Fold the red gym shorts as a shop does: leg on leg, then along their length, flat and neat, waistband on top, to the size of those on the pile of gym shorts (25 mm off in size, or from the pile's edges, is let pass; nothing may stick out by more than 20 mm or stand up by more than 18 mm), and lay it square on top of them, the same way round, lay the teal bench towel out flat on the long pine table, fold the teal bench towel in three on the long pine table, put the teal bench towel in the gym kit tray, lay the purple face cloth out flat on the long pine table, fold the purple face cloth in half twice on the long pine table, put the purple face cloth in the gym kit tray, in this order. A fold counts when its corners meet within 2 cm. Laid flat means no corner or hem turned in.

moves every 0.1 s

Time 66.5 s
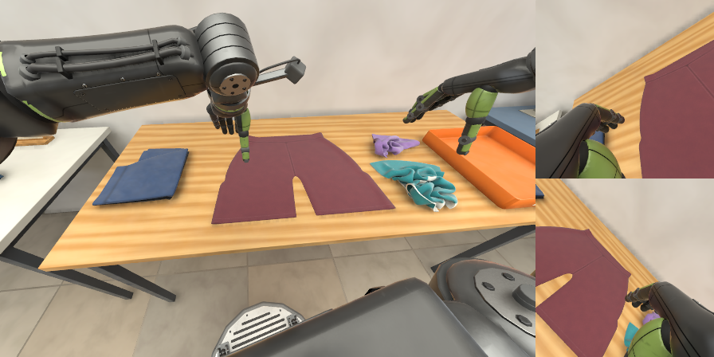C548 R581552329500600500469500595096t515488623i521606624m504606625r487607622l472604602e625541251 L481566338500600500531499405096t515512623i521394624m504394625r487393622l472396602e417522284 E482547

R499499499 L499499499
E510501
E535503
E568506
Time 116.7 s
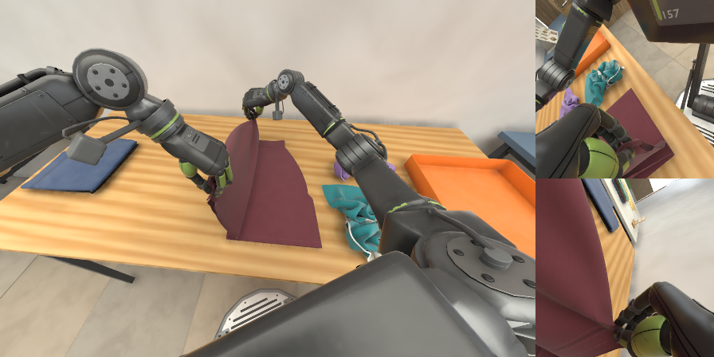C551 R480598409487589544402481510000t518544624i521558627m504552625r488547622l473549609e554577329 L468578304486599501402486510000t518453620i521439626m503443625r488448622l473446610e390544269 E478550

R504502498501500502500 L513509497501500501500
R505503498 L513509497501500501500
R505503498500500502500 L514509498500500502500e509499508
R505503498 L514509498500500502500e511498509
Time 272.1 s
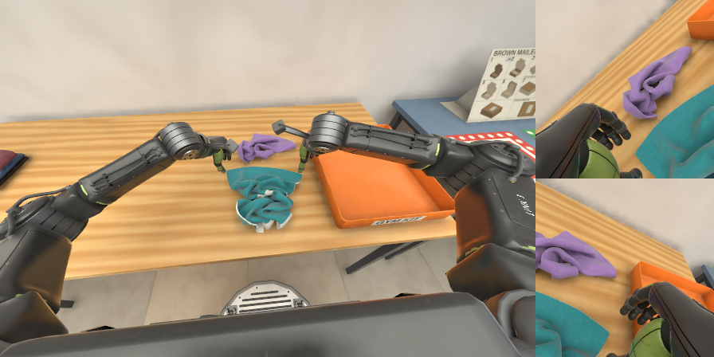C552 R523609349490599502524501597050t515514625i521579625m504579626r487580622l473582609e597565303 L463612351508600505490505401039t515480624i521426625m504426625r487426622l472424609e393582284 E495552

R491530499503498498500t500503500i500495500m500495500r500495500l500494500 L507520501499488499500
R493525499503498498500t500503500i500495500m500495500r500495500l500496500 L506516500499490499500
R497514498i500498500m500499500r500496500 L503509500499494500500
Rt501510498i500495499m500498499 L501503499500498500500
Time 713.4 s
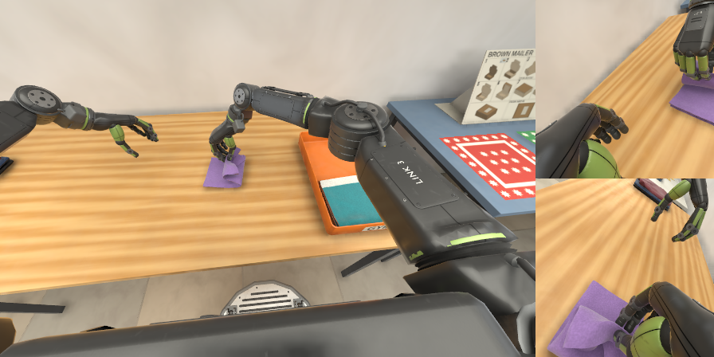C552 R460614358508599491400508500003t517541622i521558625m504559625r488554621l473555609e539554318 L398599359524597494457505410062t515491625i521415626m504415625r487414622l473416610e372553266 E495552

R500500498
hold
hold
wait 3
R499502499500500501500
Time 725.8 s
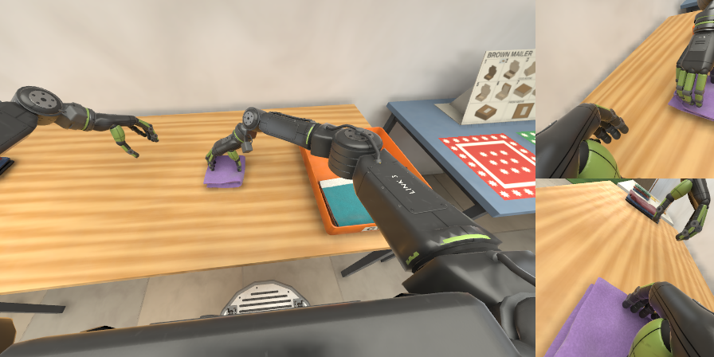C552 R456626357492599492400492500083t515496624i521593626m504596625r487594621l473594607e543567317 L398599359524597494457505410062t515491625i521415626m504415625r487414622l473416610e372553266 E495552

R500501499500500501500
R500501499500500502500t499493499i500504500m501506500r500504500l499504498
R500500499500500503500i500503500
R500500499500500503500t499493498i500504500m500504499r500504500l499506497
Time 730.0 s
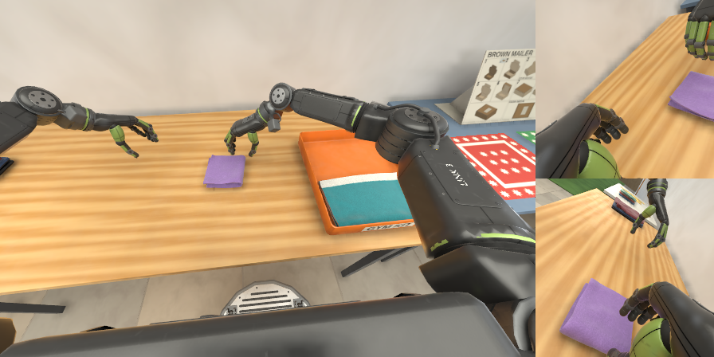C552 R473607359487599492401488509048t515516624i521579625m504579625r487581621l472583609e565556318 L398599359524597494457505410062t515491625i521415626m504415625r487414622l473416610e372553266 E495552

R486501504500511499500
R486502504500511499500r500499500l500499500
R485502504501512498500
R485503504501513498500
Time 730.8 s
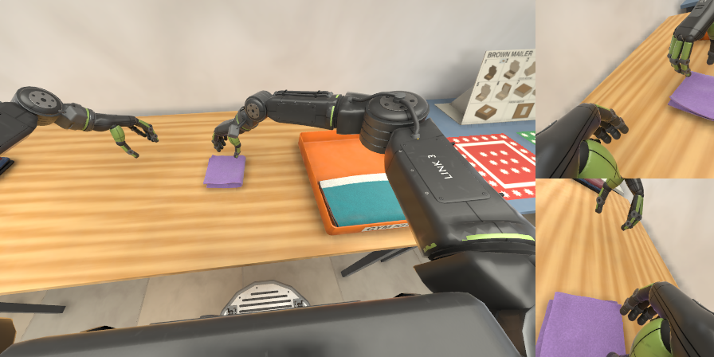C552 R460611363490599497411492545051t515514624i521580625m504580625r488580621l472582609e553549319 L398600359524597494457505410062t515491625i521415626m504415625r487414622l473416610e372553266 E495552

R485506503500512499500
R485507502500511499500
R485509502500511498500
R486511502500510498500
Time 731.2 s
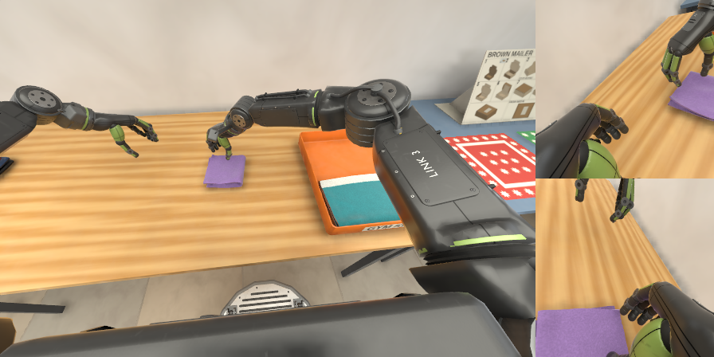C552 R453614364492600498419495559050t515514624i521580625m504579625r488580621l472582609e542545318 L398599359524597494457505410062t515491625i521415626m504415625r487414622l473416610e372553266 E495552

R488511501500510499500e479509498
R492511500500508499500e486511498
R496511500500506499500e488512499
R498510500e492512499
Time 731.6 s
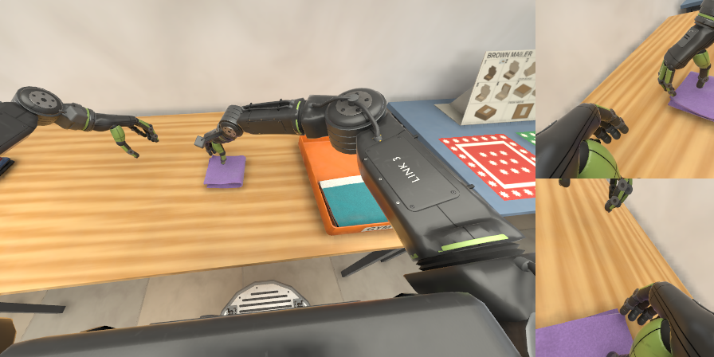C552 R448620365494600498427496568050t515514624i521580625m504579625r488580621l472582609e536549317 L398600359524597494457505410062t515491625i521415626m504415625r487414622l473416610e372553266 E495552

R500510499e496513500
R500508499e498512499
R501506500e497512500
R501507499e497513500
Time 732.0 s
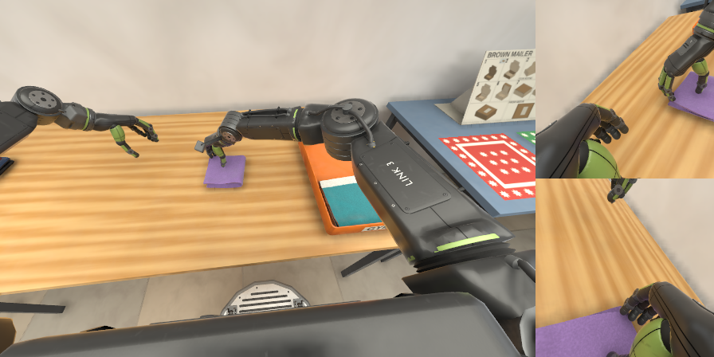C552 R448624365494600498427497569050t515514624i521580625m504579625r488580621l472582609e535553317 L399600359524597494457505410062t515491625i521415626m504415625r487414622l473416610e372553266 E495552

R501504500500501500500e499511499
R501505499e498511499
R501503499e499509499
R501503499e499510499
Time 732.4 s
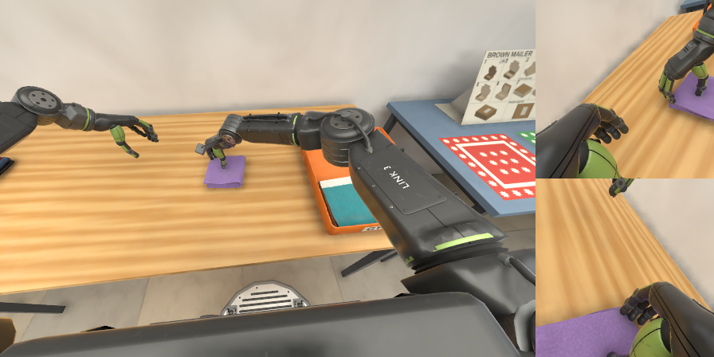C552 R448626365494600498428497569051t515514624i521580625m504579625r488580621l472582609e536557317 L398599359524597494457505410062t515491625i521415626m504415625r487414622l473416610e372553266 E495552

R501502500e498508499
R501502499i500499500e499508499
Re497505500
Rt500501501
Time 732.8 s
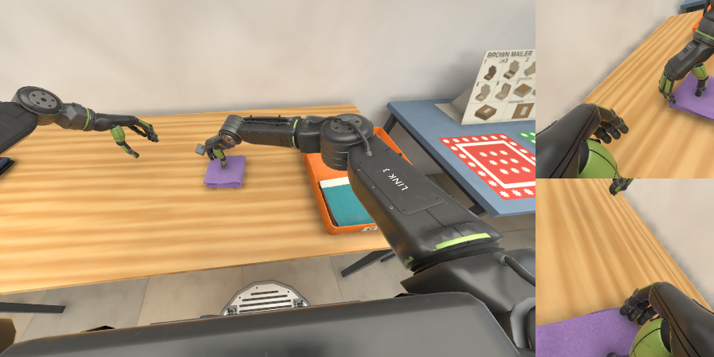C552 R448627366494600498428497569051t515514624i521579625m504579625r488580621l472582609e536559317 L398599359524597494457505410062t515491625i521415626m504415625r487414622l473416610e372553266 E495552

hold
hold
R501501499500499498500
R501502499500499497500e494506498
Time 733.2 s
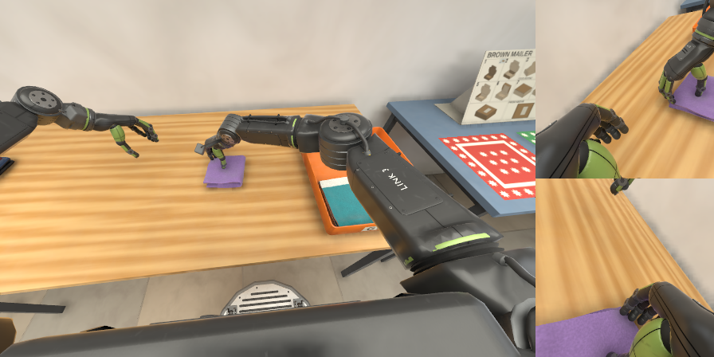C552 R448626366496600498428498569050t515514625i521579625m504579625r488580621l472582609e535559317 L398599359524597494457505410062t515491625i521415626m504415625r487414622l473416610e372553266 E495552

R500502499500500497500t500501500e495508497
R501502499499500498500r500495500l500495500e494508498
R502502498t500507499i500497500m500499500r500493500l500494500e499507498
R503502497t501514498i500493500m500497500e500507500 L501499499
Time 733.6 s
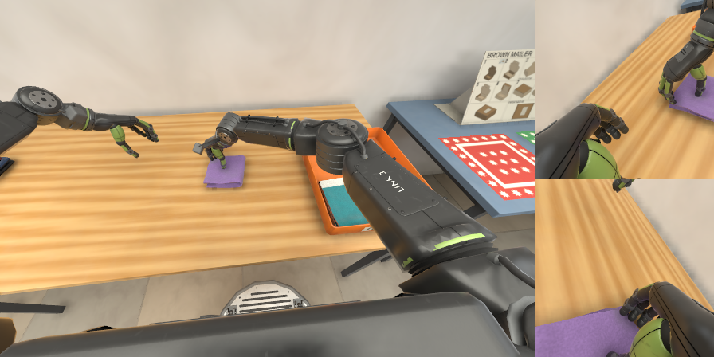C552 R448627366498600497428501569048t515516625i521578625m504579625r488575621l472577609e534562316 L398599359524597494457505410062t515491625i521415626m504415625r487414622l473416610e372553266 E495552

R503502497t501521496i500489499m500495499l500497500e503507499
R503502497t501520496i500489498m500493499r500497500l500497500e501507500
R503502496t501515496i499490498m500493499r500495500l500495500e501507500
R503501496t500506499r500494500l500494500e501507500
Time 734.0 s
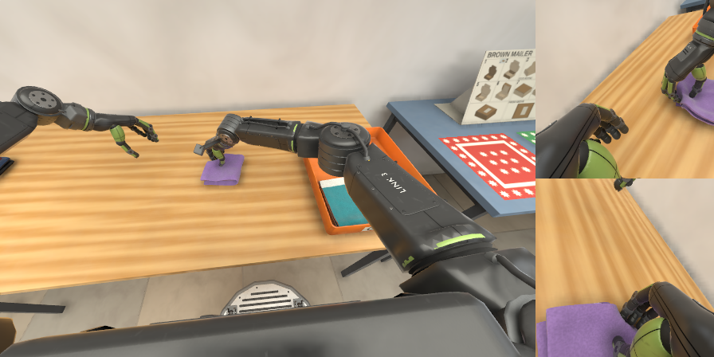C552 R448627365498600497428500569020t516534621i521568624m504571624r488571621l472573609e536564316 L398599359524597494457505410062t515491625i521415626m504415625r487414622l473416610e372553266 E495552

Rt500500501i500497500m500497501r500494500l500494500
Rt500496502i500499501
Rt500495502r500497500l500497500
R502501498i500500501l500499500
R503502498t500494501i500502500m500501500r500502500l500502500
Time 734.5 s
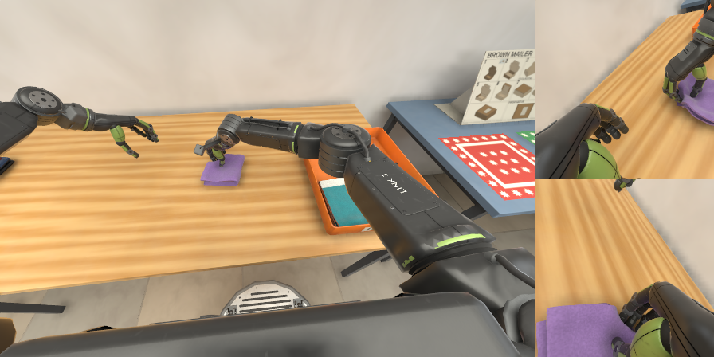C552 R448627365498600497428500569021t516532623i521566625m504569625r487566621l472567609e536564316 L398599359524597494457505410062t515491625i521415626m504415625r487414622l473416610e372553266 E495552

Rt499491501i500505500m500502500r500506500l500506500e499506499
Rt499490501i500505500m500502500r500507500l500507500
Rt499491502i500505501m500502501
Rt500492502i500504501m500502501r500502500
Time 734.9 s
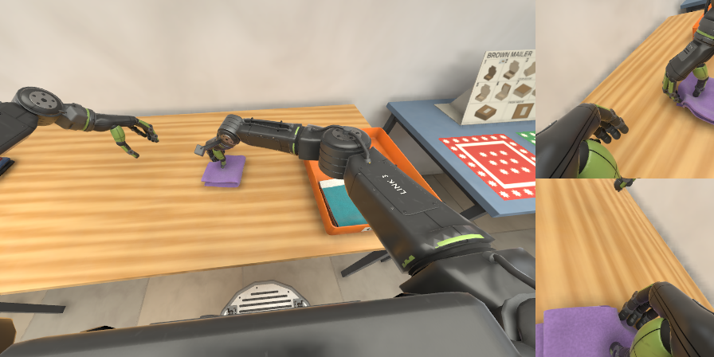C552 R449627365498600497428500569032t515524624i521571625m504571625r487573622l472574609e537566316 L398600359524597494457505410062t515491625i521415626m504415625r487414622l473416610e372553266 E495552

Rt500493502
Rt500493501
Ri501501500
hold
R502502498m500501500
hold
Ri500499499
Rt500494500i500501500m500503501r500502500l501502500
R501502499m500504501
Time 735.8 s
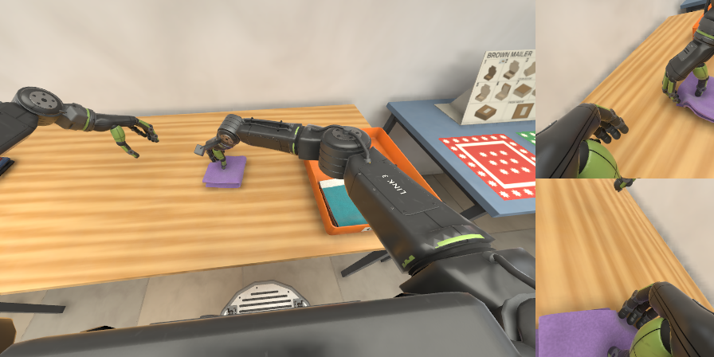C552 R449627365498600497428500569039t515520625i522574625m504573625r487574622l472575609e537565316 L398600359524597494457505410062t515491625i521415626m504415625r487414622l473416610e372553266 E495552

R500502500t500491500i499504500m501506501r500504500l500504500
R500502500i499504500m501505500l500503500
R500501500t500490499i499506499m500506499r500504500l500504500
R500501500i500503500m500502500
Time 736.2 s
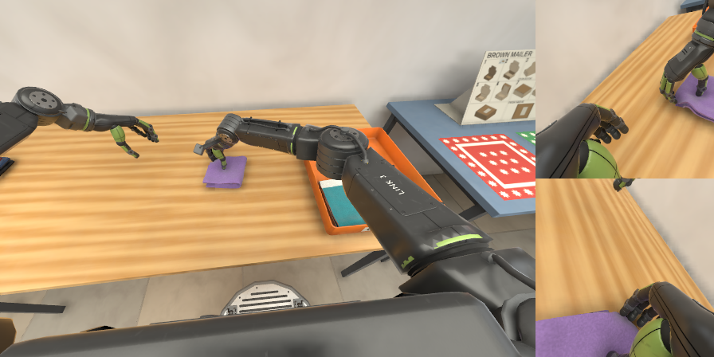C552 R448627365498600497428501569051t515514624i521579625m504580625r487578622l473580609e535566316 L398600359524597494457505410062t515491625i521415626m504415625r487414622l473416610e372553266 E495552

R500501500t500491500i500502500m499501500r500503500l500503500
R500501500500500500500
hold
Rt500499500m500499499r500497500l500497500
